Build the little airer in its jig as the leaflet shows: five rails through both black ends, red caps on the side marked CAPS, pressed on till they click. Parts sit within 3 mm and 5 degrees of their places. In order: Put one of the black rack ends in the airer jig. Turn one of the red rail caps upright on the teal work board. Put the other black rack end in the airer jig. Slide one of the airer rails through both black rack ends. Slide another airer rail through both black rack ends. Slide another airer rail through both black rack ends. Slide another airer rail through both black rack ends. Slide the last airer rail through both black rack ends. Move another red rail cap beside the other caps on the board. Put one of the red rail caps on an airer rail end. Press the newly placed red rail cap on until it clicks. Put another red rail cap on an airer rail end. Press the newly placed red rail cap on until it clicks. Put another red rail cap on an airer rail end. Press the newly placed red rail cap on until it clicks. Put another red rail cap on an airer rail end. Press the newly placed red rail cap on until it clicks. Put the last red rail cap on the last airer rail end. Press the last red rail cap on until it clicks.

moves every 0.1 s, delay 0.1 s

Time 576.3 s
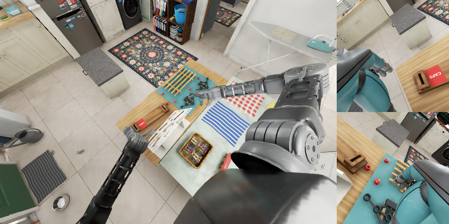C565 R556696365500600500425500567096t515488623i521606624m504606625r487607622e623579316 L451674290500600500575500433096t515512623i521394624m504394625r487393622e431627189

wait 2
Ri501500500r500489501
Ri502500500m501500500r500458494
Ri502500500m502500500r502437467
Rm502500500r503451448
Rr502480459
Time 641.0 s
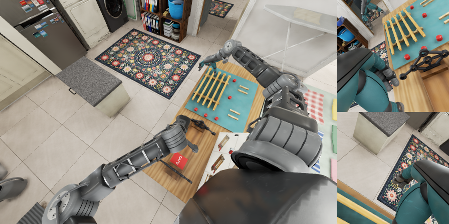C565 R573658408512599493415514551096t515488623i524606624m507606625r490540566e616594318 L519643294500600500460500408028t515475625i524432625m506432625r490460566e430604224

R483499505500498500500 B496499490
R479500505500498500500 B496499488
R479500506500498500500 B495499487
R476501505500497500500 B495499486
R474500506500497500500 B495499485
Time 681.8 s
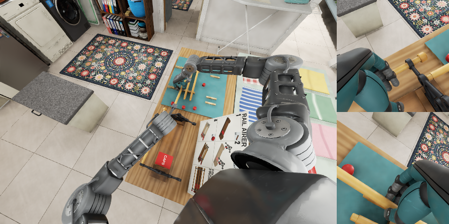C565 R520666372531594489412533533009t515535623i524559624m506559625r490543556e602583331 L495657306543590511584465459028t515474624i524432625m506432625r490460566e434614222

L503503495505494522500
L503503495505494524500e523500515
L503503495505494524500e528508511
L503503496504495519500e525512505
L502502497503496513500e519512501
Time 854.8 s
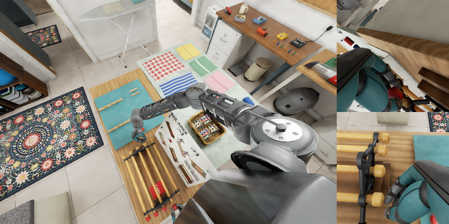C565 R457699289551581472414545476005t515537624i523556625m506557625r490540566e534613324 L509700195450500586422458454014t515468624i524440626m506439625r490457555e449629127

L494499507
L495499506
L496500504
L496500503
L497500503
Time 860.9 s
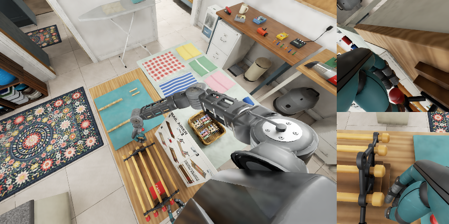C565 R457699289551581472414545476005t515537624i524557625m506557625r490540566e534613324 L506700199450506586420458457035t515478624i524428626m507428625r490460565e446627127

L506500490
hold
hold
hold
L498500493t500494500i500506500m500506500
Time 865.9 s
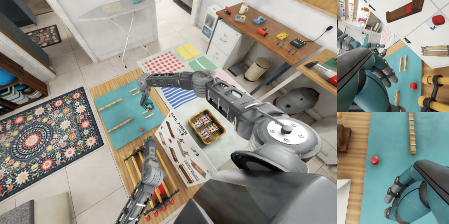C565 R469683343557579475418552478005t515537624i524557625m506557625r490540566e539601333 L465676279450584521477511403043t515482625i523424625m507424625r490459566e442639162

L476512544497483480500
L478516542497483480500
L479520540497483480500
L480522537498484481500
L481523534498485482500
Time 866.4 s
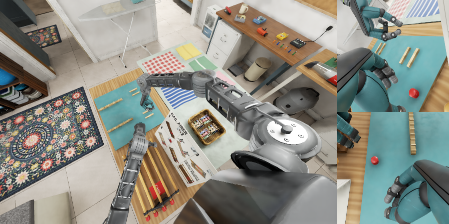C565 R469684344557579475418552478005t515537624i524557625m506557625r490540566e539601333 L454685302481598504513506401043t515482625i523424625m507424625r490459566e447641184

L485518526498488486500
L491512518499492491500
L496507509500496496500
hold
hold
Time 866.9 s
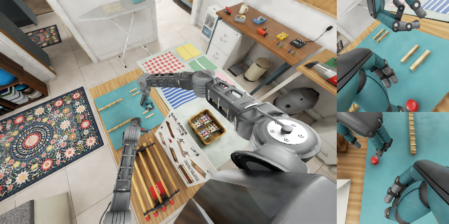C565 R469684343557579475418552478005t515537624i524557625m506557625r490540566e539601333 L449693312500600500529500404043t515482625i523424625m507424625r490459566e452639198

hold
L499509500
L499520501
L499527502
L499530502
L499527501
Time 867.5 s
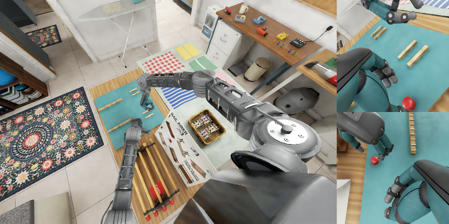C565 R469684343557579475418552478005t515537624i524557625m506557625r490540566e539601333 L449700313500600500529500404043t515482625i523424625m507424625r490459566e453639199

L500522501
L500517500
L500513500
L500508500
L500503500
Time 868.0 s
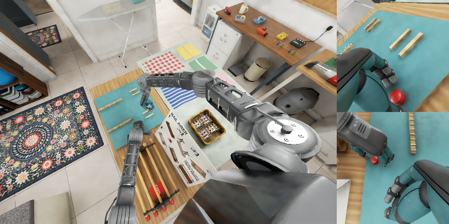C565 R469684343557579475418552478005t515537624i524557625m506557625r490540566e539601333 L449711313500600500529500404043t515482625i523424625m507424625r490459566e456638202

hold
hold
Lt500493500i500505500m500505500
hold
Lt500494500i500505500m500505500
Lt500494500i500505500m500505500
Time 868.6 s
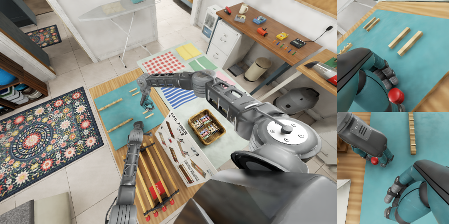C565 R469684343557579475418552478005t515537624i524557625m506557625r490540566e539601333 L449712313500600500529500404034t515477625i523428625m507428625r490459566e456638202

Li500505500m500505500
Lt500495500i500505500m500505500
Lt500495500i500505500m500505500
Lt500495500i500505500m500505500
Li500506500m500505500
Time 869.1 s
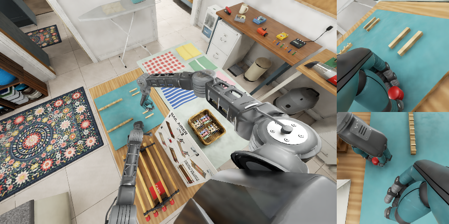C565 R469684343557579475418552478005t515537624i524557625m506557625r490540566e539601333 L449712313500600500529500404020t515471625i523435626m507436625r490459566e456638202

Lt500493498i500503499m499502499
Lt501482494i499507497m499506497r500500497
Lt502472489i498512495m499510495
Lt503470488i498515495m499513494r500500497
Lt503476490i498514495m500511495r500500497
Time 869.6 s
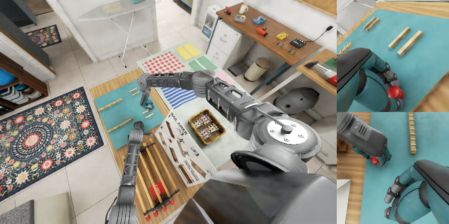C565 R469684343557579475418552478005t515537624i524557625m506557625r490540566e539601333 L449712313500600500529500404015t515467624i524437625m506438625r490459564e456638202

L500500500t502481493i498511496m500509496r500500497
Lr500500497
L500493500500501501500r500500497
L501482499m500508497e492500494
L505472493501504505500r500499497
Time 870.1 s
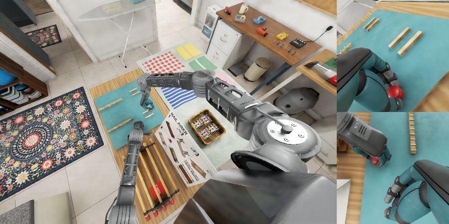C565 R469684343557579475418552478005t515537624i524557625m506557625r490540566e539601333 L449711313499600500528500404015t515467624i524437625m506438625r490459559e456639202

L510467482502510513500
L515468473502515518500t503479493i498512496m499509496
L517470470503517521500t503477491i498513495m499510495r500499499
L517471469503517522500t504474490i498515495m499512495
L519472467503517522500t504473489m500512495r500499499
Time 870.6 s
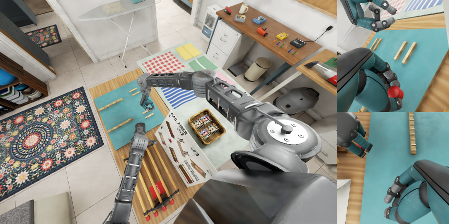C565 R469684343556579475418552478005t515537624i524557625m506557625r490540566e539601333 L453694303475597507508509401015t515467624i524437625m506439625r490458556e450641187

L520474465503517522500
L520476462503517522500i497515495e485495465
L522480457503517522500e485493462
L526486452503518522500e490493458
L529493447503517521500e494492456
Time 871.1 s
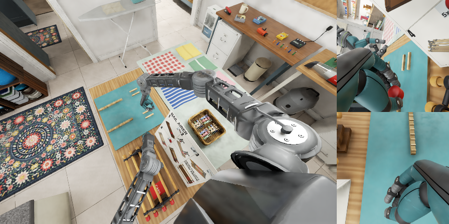C565 R469684344556579475418552478005t515537624i524557625m506557625r490540566e539601333 L463679284443578526471511405014t516467624i524437625m506439625r490457555e443640167

L529499444503516520500e496489455
L529503442503515520500e498487455
L530505442503515520500e500486458
R499503494 L532505443503515520500e501485462
R496506482 L533504443503515519500e502485467
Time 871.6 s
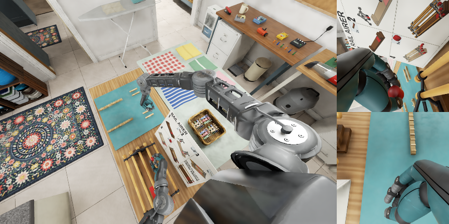C565 R469684343556579475418552478005t515537624i524557625m506557625r490540566e539601333 L479677254430551550442499419014t516467624i524437625m506439625r490457555e441634143

R492511468 L533504443503515519500e502485470
R488516457 L531504443503515519500e501485474
R485519449 L530504443503515519500e501486478
R484520445 L530505443503515519500e502488482
R491522446 L530508445504514519500
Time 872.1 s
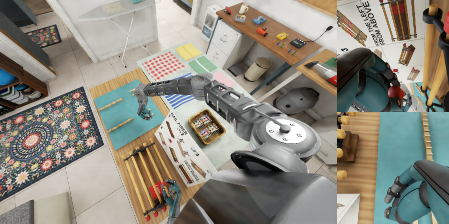C565 R464690325557578475418552478005t515537624i524557625m506557625r490540566e538605331 L497678224434523572425479438014t516467624i524437625m506439625r490457555e442625127

R502525451501500500500 L529512448504514518500t502473489i497516494
R510524461 L531522457502512515500t501477491i497515495m500509496
R510517473500500500500 L531537471501508510500t501482494i498513496m500507497
R509509483 L529547485501504505500
R507503489 L524551495t501480493m499508497
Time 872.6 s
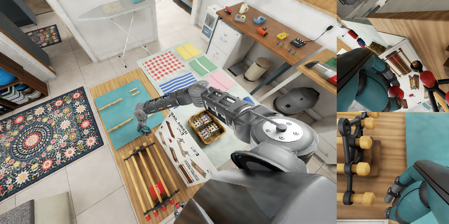C565 R465702301557578476418553478005t515537624i524557625m506557625r490540566e537612327 L514688199449501586421459454015t516467624i523437625m507439625r490457555e448626124

R506501491 L514541503t502477491i498514495m499509496
R505501492e502498502 L501523511t502474490i497515494m499510495
R503500493 L493510512t503473489i497516494m500511495
L495503507t503476491i498514495m500509496
L499500502499500500500t502481494i499512496m500507498
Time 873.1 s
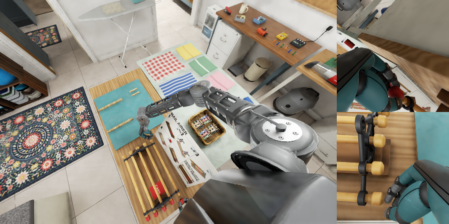C565 R468703296557579475418553479005t515537624i524557625m506557625r490540566e539612327 L519705201450500587422458454014t515467624i523437625m506439624r490457555e458636131

hold
Lm500507497
hold
L500499502
L500498506
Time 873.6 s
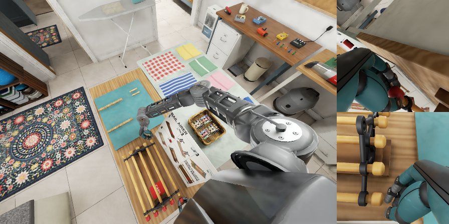C565 R468703296557578475418553478005t515537624i524557625m506557625r490540566e540612327 L519705202450500587422457455015t515468624i524438625m507439625r490457555e458636131

L499498507
L498499506
L498500504
L499500503
L500499502
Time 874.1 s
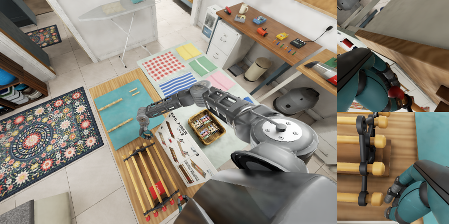C565 R468703296557578475418553478005t515537624i524557625m506557625r490540566e539612327 L518705205450500587422457455015t515468624i524438625m507439625r490457555e457636132

L500498501
L499499500
L498500499
L498501499
L498502500
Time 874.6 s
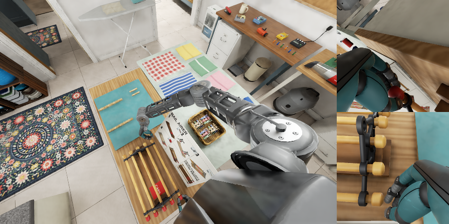C565 R468703296557578475418553478005t515537624i524557625m506557625r490540566e539612327 L518704205450500587422457455015t515468624i524438625m507439625r490457555e457635132

hold
L500502501t503480493
L501501501
L501500502
Ri499499500 L500499503
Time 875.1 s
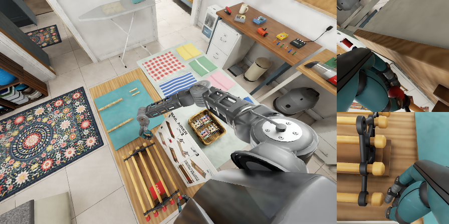C565 R468703296557578475418553478005t515537624i524557625m506557625r490540566e539612327 L518705205450500587422457455015t515468624i524437625m507439625r490457555e457636132

L498499503
L496499504
Ri500500501 L496500505t503478492i497514495m499508497
L497500505501500501500t503475490i497515494m499509496
Lt504472489i497517494m499510496
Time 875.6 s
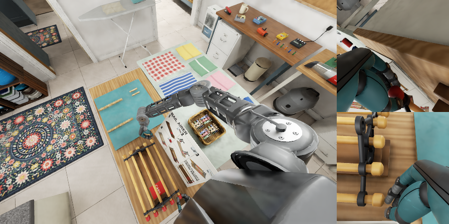C565 R468703296557579475418553479005t515537624i523556625m506557625r490540566e539612327 L517705206450501587421457455014t516468624i524437625m506439624r490457555e456636132

Ri501500500 Lm500510496
hold
Ri501501500 Lt503473489
Ri501501500 L498500502
L500499499
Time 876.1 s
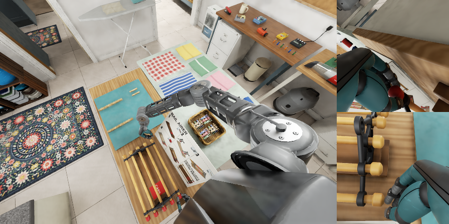C565 R468703297557579476418553479005t515537624i523556626m506557625r490540566e539612327 L517705206450500587422457455014t516467624i524437625m506439624r490457555e456636132

Ri501500500 L501499497
L503499495
L503500496t502475490m500509496
Lt501481494i498513495m500506498
L501500499
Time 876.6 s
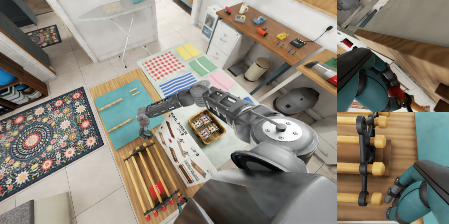C565 R468703296557578475418553478005t515537624i524557626m506557625r490540566e540612327 L518705205450499587422457455014t516467624i524437625m507439624r490457555e457636132

hold
Lt503480493
L500500500
L499500501
L498500501
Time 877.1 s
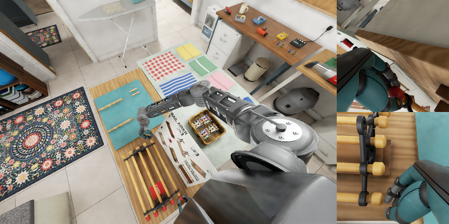C565 R468703296557578475418553478005t515537624i524557626m506557625r490540566e539612327 L518705205450499587422457455015t515468625i524438625m507439625r490457555e457636132

L498500501
L498500500
L498500500
hold
L500500502
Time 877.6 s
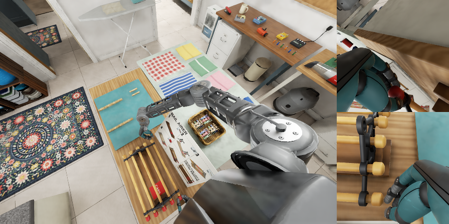C565 R468703296557578475418553478005t515537624i524557626m506557625r490540566e539612327 L517705205450499587422457455015t516468625i524437625m507439625r490457555e456635132

Ri499500500 L501500502
L501500503e499502504
hold
Lt503479492i497514495m499507497
L499501501t502481493i498513495m499506497
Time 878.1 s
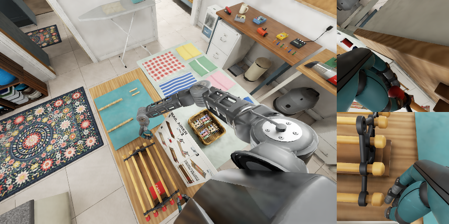C565 R468703296557578475418553478005t515537624i523557626m506557625r490540566e539612327 L518704206450499587422457455015t516468625i524437625m507439625r490457555e456636133

L498501502
L497501503i498513496
Ri501500500 L497500503
L498500502
hold
